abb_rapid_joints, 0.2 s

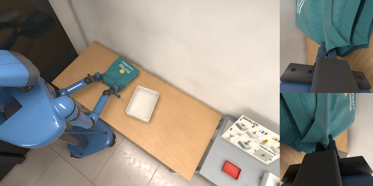R joints -18 -2 90 -24 -37 -61, 587 -104 859, 82 2 -58, 58 2 82, 11. L joints -16 -6 95 -22 -38 -62, 566 132 862, 81 1 -58, -58 -1 -81, 8. Torso joints 734. Base. Camera 122 -761 2388, 32 27 -91, 64 -76 0
T_ROB_R: MoveAbsJ [-18.4,-1.7,90.0,-23.6,-37.1,-61.0], vmax, fine, tool0;
T_ROB_R: g_MoveTo 11.0;
T_ROB_L: MoveAbsJ [-15.7,-5.9,95.0,-22.0,-37.9,-62.4], vmax, fine, tool0;
T_ROB_L: g_MoveTo 8.0;
Set_torso [734.0];
Set_base [0.0,0.0,0.0];

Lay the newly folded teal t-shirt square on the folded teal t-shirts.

T_ROB_R: MoveAbsJ [-18.6,-2.2,90.5,-23.8,-37.3,-60.7], vmax, fine, tool0;
T_ROB_R: g_MoveTo 5.0;
T_ROB_L: MoveAbsJ [-16.2,-6.3,95.0,-22.9,-37.9,-61.4], vmax, fine, tool0;
T_ROB_L: g_MoveTo 0.5;
Set_base [0.0,-0.2,0.0];
